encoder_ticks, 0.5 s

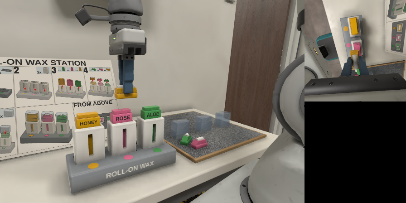R joints -15 0 129 -1 51 -63, 395 87 203, 0 -1 -100, 98 -20 0, 17. Torso joints 480. Camera 27 303 261, 76 -61 -21, -62 -78 3
1879,2043,3521,2041,2628,1329,17,480

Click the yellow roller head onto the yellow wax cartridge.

1768,2124,3449,2048,2619,1411,0,480
